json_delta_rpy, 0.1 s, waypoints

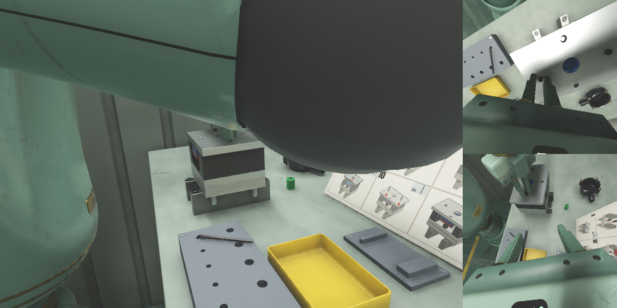R 511 -116 248, -23 67 -70, 95 32 0, 70. L 417 52 175, 0 0 -100, 60 80 0, 16. Base. Camera 265 -479 287, 26 92 -27, 95 -29 -7

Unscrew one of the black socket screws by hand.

{"right": {"position": {"x": -0.4, "y": -0.9, "z": -0.4}}, "left": {"position": {"x": 0.4, "y": 0.0, "z": -0.1}, "rotation": {"roll": 0.0, "pitch": 0.0, "yaw": -14.6}}, "base": {"forward": -0.2, "left": -0.4, "turn_left": 0.0}}
